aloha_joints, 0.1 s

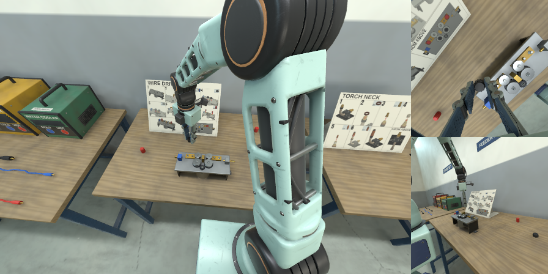R joints -27 26 7 105 -4 49 69, 432 258 164, 1 1 -100, -55 -84 -1, 25. Torso joints 380. Base. Camera -3 143 692, 64 6 -76, 10 -100 0
[-0.472, 0.448, 0.120, 1.832, -0.068, 0.852, 1.207, 0.18, 0.380, 0.000, 0.000, 0.000]

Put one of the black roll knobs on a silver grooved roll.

[-0.449, 0.318, 0.163, 2.022, -0.073, 0.805, 1.071, 0.00, 0.380, 0.000, 0.000, 0.000]
